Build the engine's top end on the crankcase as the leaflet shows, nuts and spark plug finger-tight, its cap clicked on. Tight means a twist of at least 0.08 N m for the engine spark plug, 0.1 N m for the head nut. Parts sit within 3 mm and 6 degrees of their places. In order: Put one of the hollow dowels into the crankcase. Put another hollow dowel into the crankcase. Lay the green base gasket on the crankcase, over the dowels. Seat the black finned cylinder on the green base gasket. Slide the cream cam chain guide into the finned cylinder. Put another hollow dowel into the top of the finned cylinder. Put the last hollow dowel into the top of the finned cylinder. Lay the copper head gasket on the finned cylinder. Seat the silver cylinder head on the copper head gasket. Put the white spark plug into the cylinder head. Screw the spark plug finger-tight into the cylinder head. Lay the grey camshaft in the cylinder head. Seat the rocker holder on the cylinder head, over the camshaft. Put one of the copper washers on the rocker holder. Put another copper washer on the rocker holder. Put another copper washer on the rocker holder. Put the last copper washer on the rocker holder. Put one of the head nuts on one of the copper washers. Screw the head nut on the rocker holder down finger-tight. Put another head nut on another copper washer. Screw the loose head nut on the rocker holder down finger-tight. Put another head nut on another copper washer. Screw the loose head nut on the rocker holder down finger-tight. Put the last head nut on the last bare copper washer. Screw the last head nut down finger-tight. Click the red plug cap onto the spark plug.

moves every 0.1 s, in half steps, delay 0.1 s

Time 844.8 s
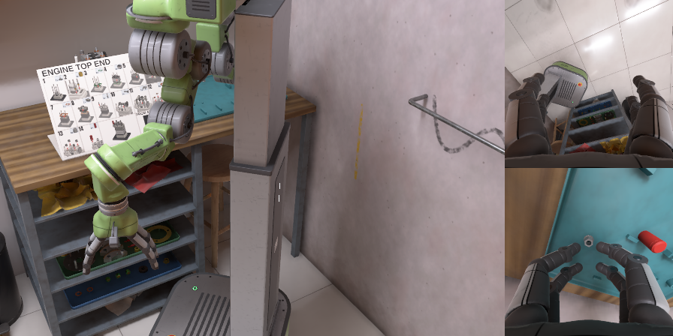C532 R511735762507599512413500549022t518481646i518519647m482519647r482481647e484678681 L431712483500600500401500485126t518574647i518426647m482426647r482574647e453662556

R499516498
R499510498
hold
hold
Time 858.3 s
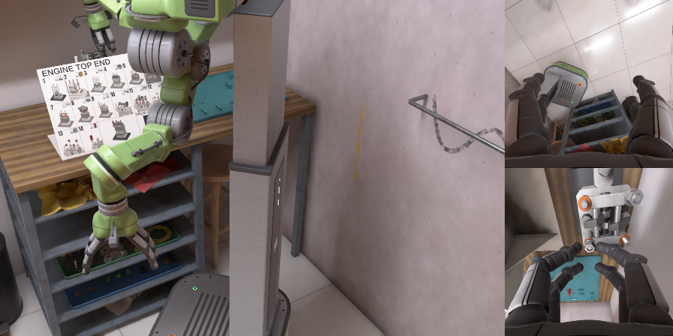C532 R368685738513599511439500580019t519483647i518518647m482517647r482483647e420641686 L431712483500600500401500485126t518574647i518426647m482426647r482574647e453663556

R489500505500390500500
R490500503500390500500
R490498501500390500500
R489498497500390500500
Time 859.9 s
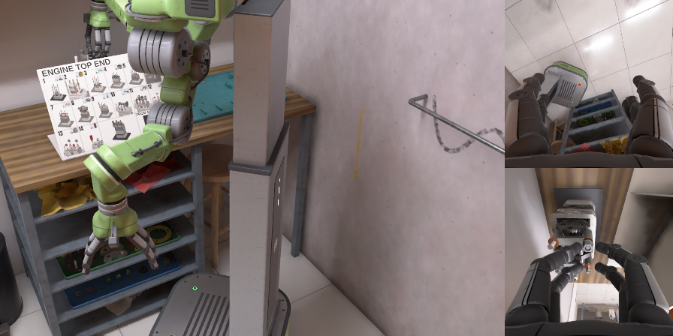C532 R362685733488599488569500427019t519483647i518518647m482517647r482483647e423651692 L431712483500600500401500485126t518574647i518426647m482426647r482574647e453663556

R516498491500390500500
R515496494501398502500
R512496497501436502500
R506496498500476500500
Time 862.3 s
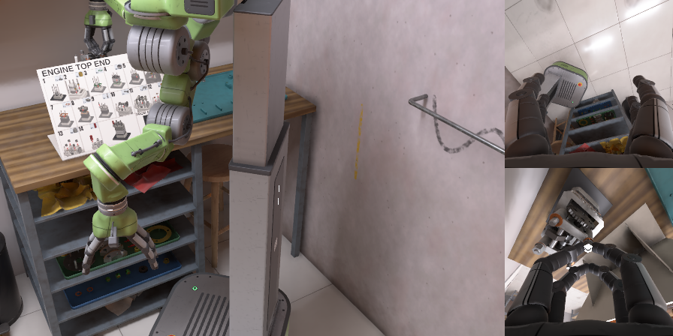C532 R364685732495598483594500467006t518488646i518510646m482505645r482495645e422641692 L431712483500600500401500485126t518574647i518426647m482426647r482574647e453663556

R492496507501610502500
R495496510501610502500
R497496511500610500500
R499496511500610500500
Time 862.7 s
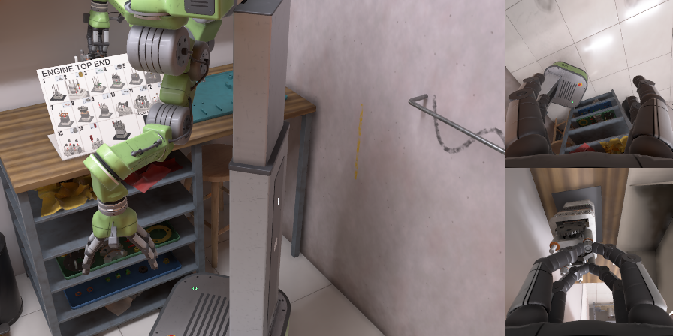C532 R361685734484598493541500409006t518488646i518510646m482505645r482495645e426643689 L431712483500600500401500485126t518574647i518426647m482426647r482574647e453663556

R503496512500610500500
R505498511500610500500
R509498510500612500500
R511496509500610500500
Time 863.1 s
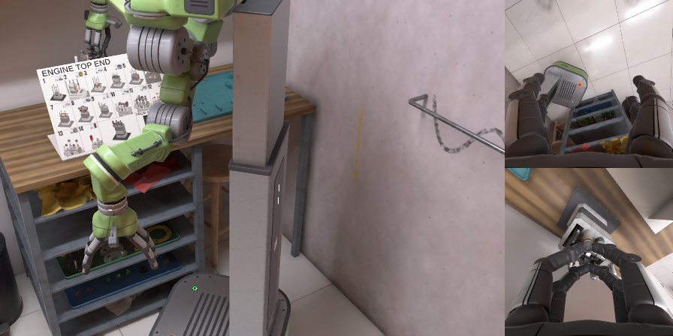C532 R361685738483598506462500407006t518488646i518510646m482505645r482495645e428643685 L431712483500600500401500485126t518574647i518426647m482426647r482574647e453663556

R513498509499610498500
R516498506499610498500e486486494
R517498501499610498500
R518498499500610500500
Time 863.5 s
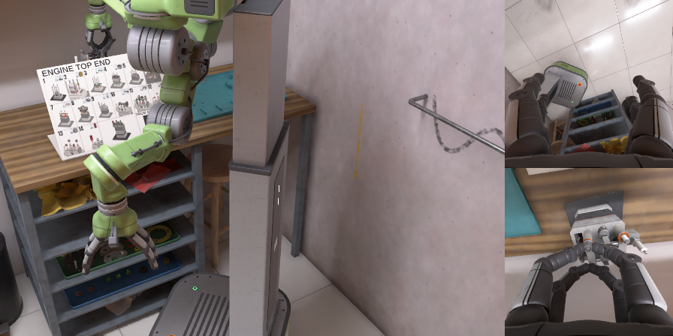C532 R363685740493598516407499464006t518489645i518511646m482505645r482495645e427641683 L431712483500600500401500485126t518574647i518426647m482426647r482574647e453663556

R518498497500610500500e480488504 Le501494502
R517498493499610498500e476494509
R516496491499610498500e474488512
R515498487499610498500e477484513
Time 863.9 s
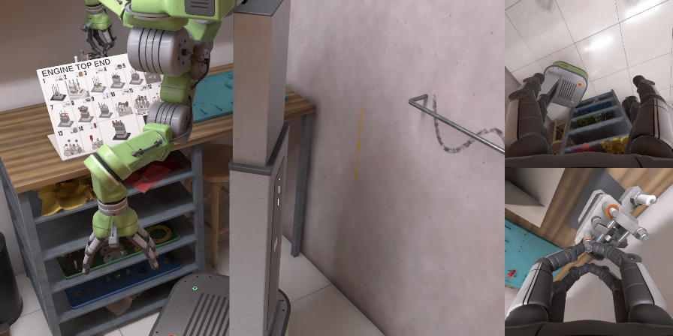C532 R367685740507598516410499543006t518489645i518511646m482505645r482495645e423638683 L431712484500600500401500485126t518574647i518426647m482426647r482574647e453662556

R513498486500610500500e482486516
R512498484498610501500e484484517
R508498483498610501500e485482519
R505498482500610500500e487484519
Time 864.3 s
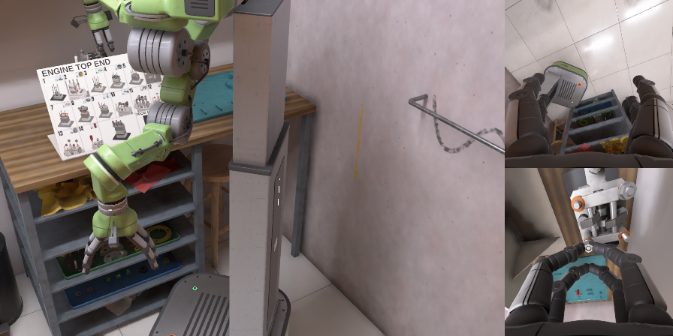C532 R369685738516599506468500595006t518489645i518511646m482505645r482495645e420635686 L431712484500600500401500485126t518574647i518426647m482426647r482574647e453662556

R503498482500610500500e494486516
R499498484500610500500e496488516
R495498485500610500500e502490514
R494498485500604500500e505486511 Le500502500
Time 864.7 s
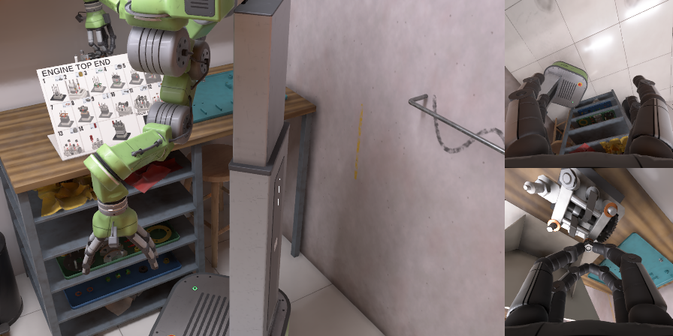C532 R369685734516598492546499589006t518489645i518511646m482505645r482495645e418632690 L431712483500600500401500485126t518574647i518426647m482426647r482574647e453662556

R497498490498566501500
R501498496499526502500
R501498498501504502500
hold
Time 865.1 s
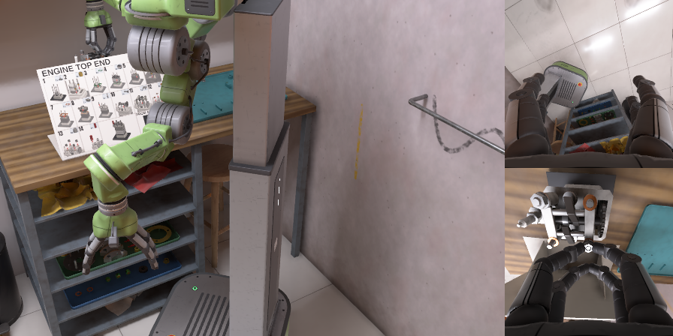C532 R368685733510599486577501563006t519489645i518511646m482505645r482495645e419630691 L431712483500600500401500485126t518574647i518426647m482426647r482574647e453662556

Rt500521490i499469482m500472482r500528482
Rt500507497i500488495m500489495r500511495
Rt500499500i500500501m500501500r500499500
Rt500499500i500501500
Rt500499500i500501500m500501500r500499500
Rt500498499i500502499m500501499r500499499
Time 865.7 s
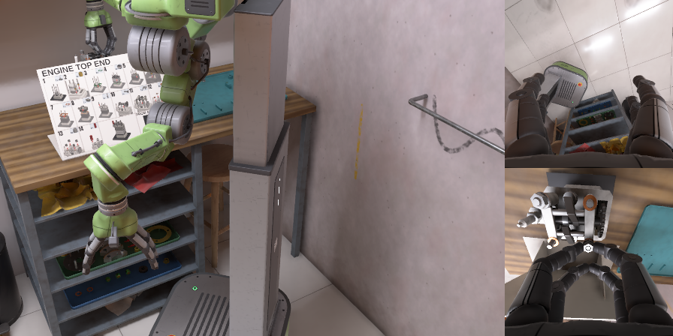C532 R368685733511599487577500564011t519486646i518513647m482507646r482493646e420630691 L431712483500600500401500485126t518574647i518426647m482426647r482574647e453662556

Rt500496499i500503499m500503499r500497499
Ri500503499
Rt500499500m500502500r500498500
Rt500501501i500501500m500507501r500493501
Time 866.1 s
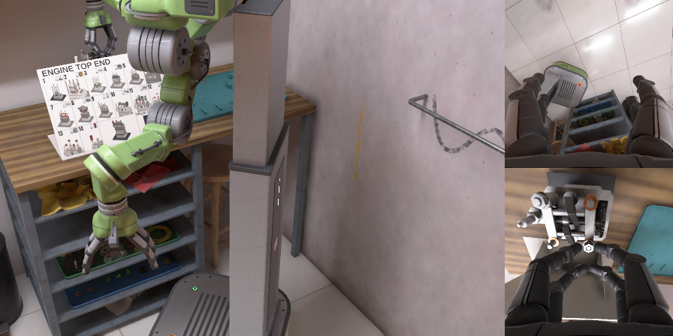C532 R368685733511599487577500564017t518483645i518516646m482509645r482491645e420630691 L431712483500600500401500485126t518574647i518426647m482426647r482574647e453662556

R504498499500492500500t500501501i500501501
R507498502500456500500t500500501m500507501r500493501
R508498506500414500500m500504501r500496501
R507498508502394499500t500499500
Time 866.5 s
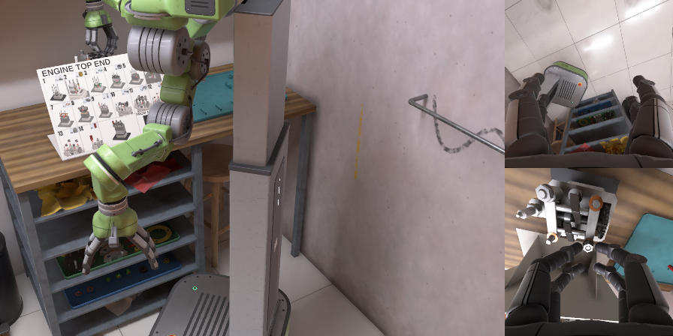C532 R368685733513599489562500579018t519483646i518517647m482516646r482484646e419631691 L431712483500600500401500485126t518574647i518426647m482426647r482574647e453662556

R505498511502390499500
R505498511500390500500e500524487 Le500502500
R501498512500390500500e502518485
R499498511500390500500e506518484 Le500494500
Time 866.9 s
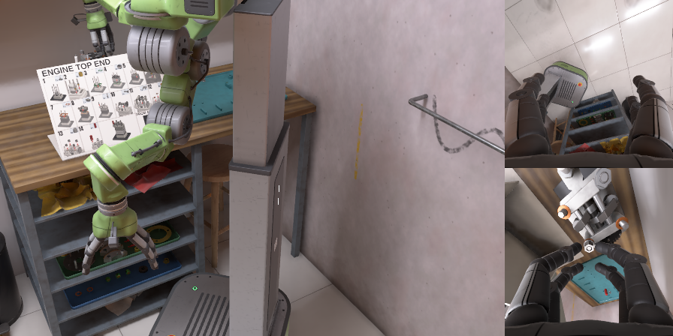C532 R369685736517599502486500599019t519483646i518517647m482517646r482483646e418636688 L431712483500600500401500485126t518574647i518426647m482426647r482574647e453663556

R496498509502390499500e508532485
R493496510502390499500
R492502507500388500500
R489498505500388500500
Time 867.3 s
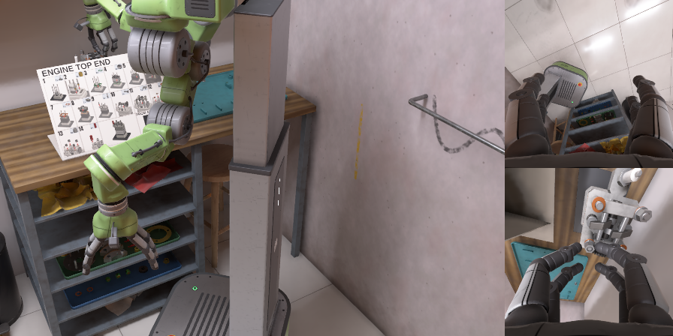C532 R367685739510598514419500558019t519483646i518517647m482517646r482483646e420643685 L431712483500600500401500485126t518574647i518426647m482426647r482574647e453663556

R490500503500390500500
R489498499500390500500
R489498497500390500500
R488498495502390499500
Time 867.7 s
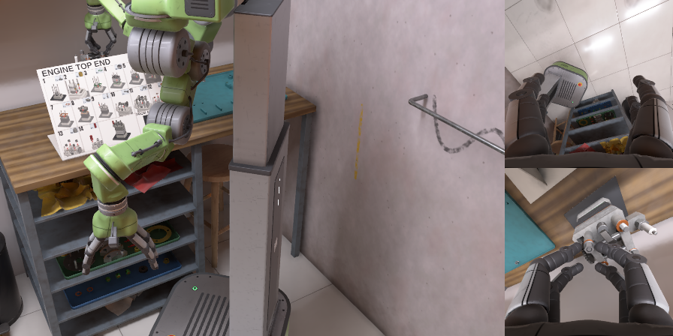C532 R364685740496599517402499481019t519483646i518517647m482517646r482483646e423651685 L431712483500600500401500485126t518574647i518426647m482426647r482574647e453663556

R489498491502388499500
R490500488500388500500
R494498487500390500500
R498498486500390500500
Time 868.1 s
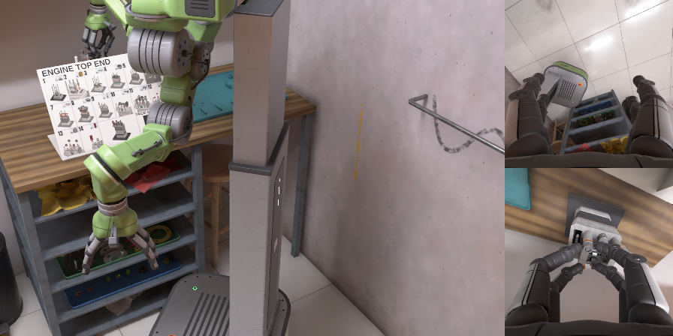C532 R361685738485598509447500415019t519483646i518517647m482517646r482483646e424655686 L431712483500600500401500485126t518574647i518426647m482426647r482574647e453663556

R498498486500390500500
R502498485500390500500
R504498486500390500500
R506498486500390500500
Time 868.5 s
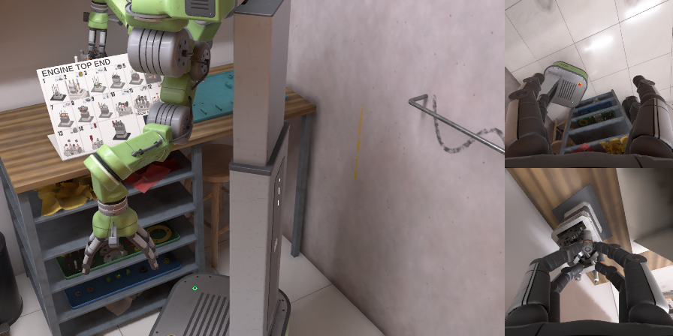C532 R361685735483598496524500403019t519483646i518517647m482517646r482483646e424654689 L431712483500600500401500485126t518574647i518426647m482426647r482574647e453663556

R509498487500390500500
R513498488500390500500
R514496492500390500500
R515496494500390500500
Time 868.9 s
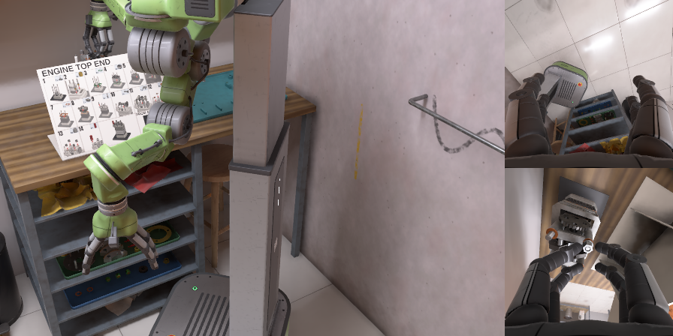C532 R363685732492598485587500451019t519483646i518517647m482517646r482483646e422650692 L431712483500600500401500485126t518574647i518426647m482426647r482574647e453663556

R515496495501398502500
R511498495500436500500
R505498496500476500500
hold
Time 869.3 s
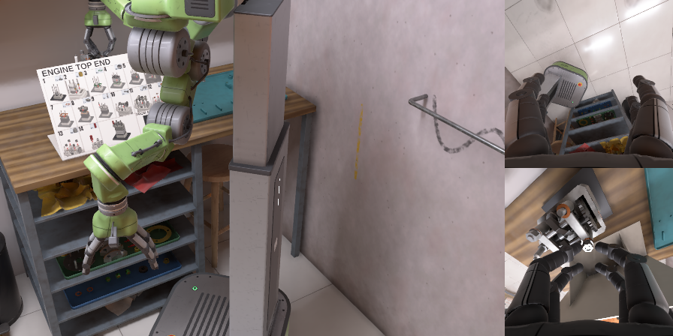C532 R365685732501598482600500508019t519483646i518517647m482517646r482483646e420643693 L431712483500600500401500485126t518574647i518426647m482426647r482574647e453663556

R502498499
Rt500502500i500497500m500498500r500502500
Rt500504500i500495500m500495500r500505500
Ri500495500
Rt500504500i500495500m500495500r500505500
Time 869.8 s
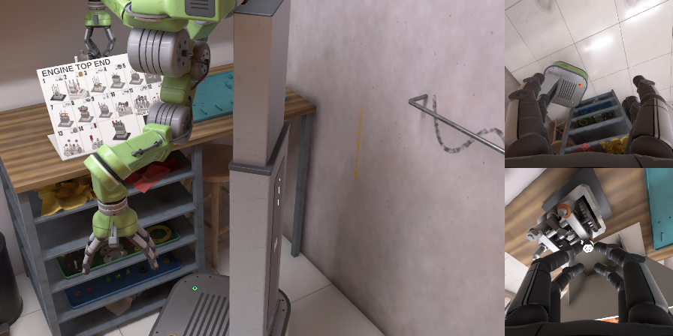C532 R365685732501598482600500508014t519485646i518514647m482515646r482485647e420642693 L431712483500600500401500485126t518574647i518426647m482426647r482574647e453663556

Rt500499500i500499500m500495500r500505500
Rm500495500r500505500
Ri500500499m500495500r500505500
Rm500495500r500505500
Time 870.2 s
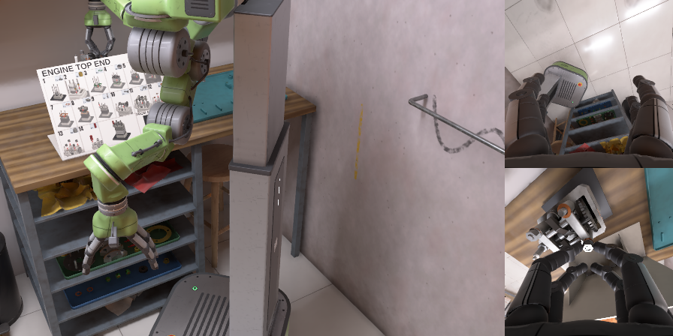C532 R365685732501598482600500508014t519484647i518514647m482509647r482491647e420642693 L431712483500600500401500485126t518574647i518426647m482426647r482574647e453663556

R501498498500506500500t500501500i500497499m500499500r500501500
R497498497500544500500t500512495i500481492m500485492r500515492
R491498498500586500500t500523489i500467482m500471481r500529481
R488498501500606500500t500529484i500460473m500463472r500537472
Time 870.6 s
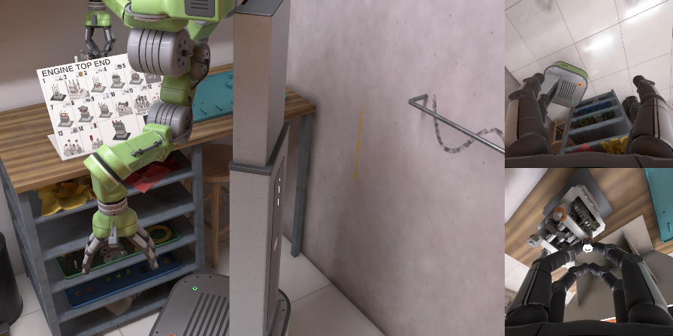C532 R365685732498598482599500486009t519486646i518511646m482506646r482494646e421643692 L431712483500600500401500485126t518574647i518426647m482426647r482574647e453663556

R489496505501610502500i500462474
R492496507502610499500
R495498510500610500500i500462474
R495498512500610500500
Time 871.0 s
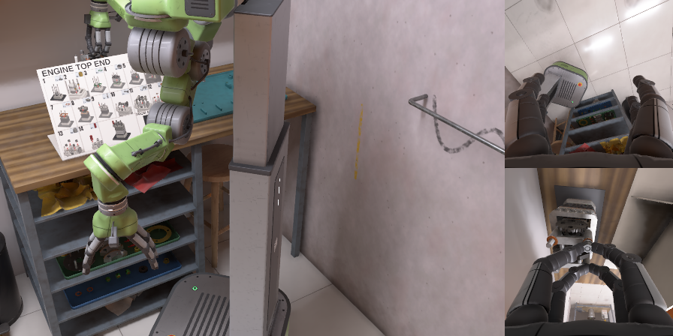C532 R361686733486599490559500419006t518487646i518510645m482505645r482495645e424645690 L431712483500600500401500485126t518574647i518426647m482426647r482574647e453663556

R500496513500610500500
R501498512500610500500
R506498513500610500500
R510496512500610500500
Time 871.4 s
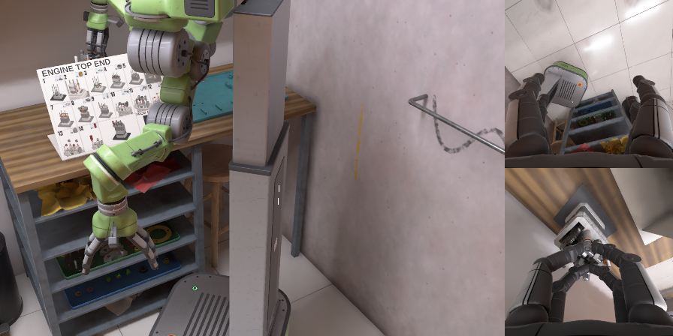C532 R361686737483598503482500402006t518488646i518510645m482505645r482495645e427647686 L431712483500600500401500485126t518574647i518426647m482426647r482574647e453663556

R511498509500610500500
R513498509500610500500
R516498506499610498500
R518498503499610498500
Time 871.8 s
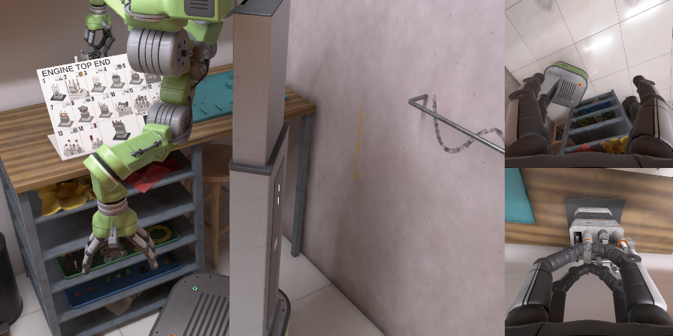C532 R362686740490598514416499446006t518488645i518510646m482505645r482495645e427645683 L431712483500600500401500485126t518574647i518426647m482426647r482574647e453663556

R519498501499610498500
R520498496500610500500
R519498492500610500500e483478505
R518498491499610498500e476492511 Le500500500
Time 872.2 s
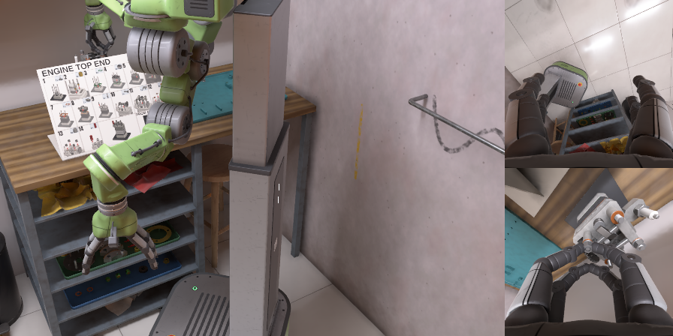C532 R366686740503598517403499524006t518488645i518510646m482505645r482495645e424638683 L431712483500600500401500485126t518574647i518426647m482426647r482574647e453663556

R515498487499610498500e479490514
R514498485498608499500e482482516
R512498484498608501500e486480517
R509498483498610501500e489484518
